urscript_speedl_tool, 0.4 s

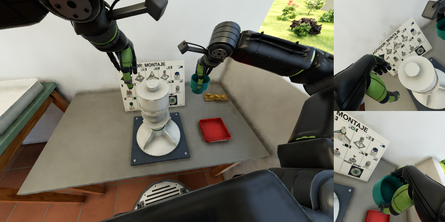R 143 298 429, 0 100 1, 13 0 99, 75, tips 15 5 124, 21 94 126, 4 95 125, -13 91 121, -27 92 108. L -108 192 298, 0 100 0, 8 0 -100, 60, tips 15 -10 125, 21 -84 126, 4 -84 125, -12 -85 122, -27 -83 111. Camera 582, 0 77 64, 100 0 0

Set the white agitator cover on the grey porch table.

speedl(in_tool([-0.106, 0.081, 0.206, 0.00, -0.02, 0.40]), a=5) # right
rq_move(95) # right
set_thumb([0.000, 0.000, 0.000]) # right
set_index([0.000, 0.000, 0.000]) # right
set_middle([0.000, 0.000, 0.000]) # right
set_ring([0.000, 0.000, 0.000]) # right
set_little([0.000, 0.000, 0.000]) # right
speedl(in_tool([0.135, -0.012, 0.056, 0.00, 0.00, 0.00]), a=5) # left
rq_move(96) # left
set_thumb([0.000, 0.000, 0.000]) # left
set_index([0.000, 0.000, 0.000]) # left
set_middle([0.000, 0.000, 0.000]) # left
set_ring([0.000, 0.000, 0.000]) # left
set_little([0.000, 0.000, 0.000]) # left
